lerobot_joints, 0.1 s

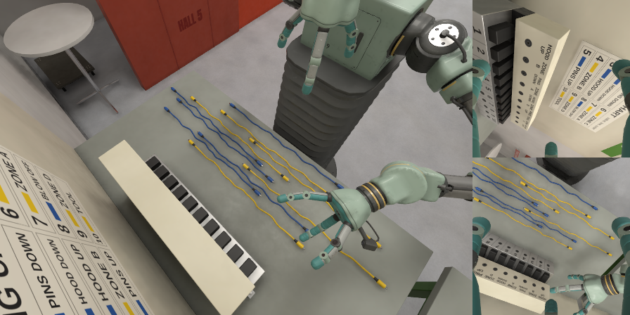R joints 127 2 -80 80 -103 132 128, 378 65 513, 0 0 -100, 0 100 0, 142, tips 0 -82 147, 71 41 147, -71 41 147. L joints 62 67 -67 120 35 -40 -58, 609 269 308, 89 -35 -29, 45 68 57, 142, tips 0 82 147, 71 -41 147, -71 -41 147. Torso joints 465. Base. Camera 768 251 839, -31 -36 -88, -71 70 -3
{"right_j1.pos": 126.7, "right_j2.pos": 2.1, "right_j3.pos": -80.3, "right_j4.pos": 80.2, "right_j5.pos": -103.1, "right_j6.pos": 132.4, "right_j7.pos": 127.6, "right_grip.pos": 100, "right_thumb_x.pos": 0.0, "right_thumb_y.pos": -81.8, "right_thumb_z.pos": 146.7, "right_index_x.pos": 70.7, "right_index_y.pos": 40.7, "right_index_z.pos": 146.7, "right_middle_x.pos": -70.7, "right_middle_y.pos": 40.7, "right_middle_z.pos": 146.7, "left_j1.pos": 61.8, "left_j2.pos": 67.3, "left_j3.pos": -66.6, "left_j4.pos": 119.7, "left_j5.pos": 34.8, "left_j6.pos": -39.6, "left_j7.pos": -58.2, "left_grip.pos": 100, "left_thumb_x.pos": 0.0, "left_thumb_y.pos": 82.0, "left_thumb_z.pos": 146.6, "left_index_x.pos": 71.1, "left_index_y.pos": -41.0, "left_index_z.pos": 146.5, "left_middle_x.pos": -71.0, "left_middle_y.pos": -41.0, "left_middle_z.pos": 146.6, "t1.pos": 464.7, "forward.pos": 0.0, "left.pos": 0.0, "turn_left.pos": 0.0}

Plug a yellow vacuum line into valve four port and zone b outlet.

{"right_j1.pos": 126.7, "right_j2.pos": 2.1, "right_j3.pos": -80.3, "right_j4.pos": 80.3, "right_j5.pos": -103.0, "right_j6.pos": 132.4, "right_j7.pos": 127.7, "right_grip.pos": 100, "right_thumb_x.pos": 0.0, "right_thumb_y.pos": -81.8, "right_thumb_z.pos": 146.7, "right_index_x.pos": 70.7, "right_index_y.pos": 40.7, "right_index_z.pos": 146.8, "right_middle_x.pos": -70.7, "right_middle_y.pos": 40.7, "right_middle_z.pos": 146.8, "left_j1.pos": 69.3, "left_j2.pos": 60.8, "left_j3.pos": -73.7, "left_j4.pos": 121.9, "left_j5.pos": 47.5, "left_j6.pos": -59.6, "left_j7.pos": -50.5, "left_grip.pos": 100, "left_thumb_x.pos": 0.0, "left_thumb_y.pos": 82.0, "left_thumb_z.pos": 146.6, "left_index_x.pos": 71.1, "left_index_y.pos": -41.0, "left_index_z.pos": 146.5, "left_middle_x.pos": -71.1, "left_middle_y.pos": -41.1, "left_middle_z.pos": 146.5, "t1.pos": 465.0, "forward.pos": -0.1, "left.pos": -0.1, "turn_left.pos": 0.0}
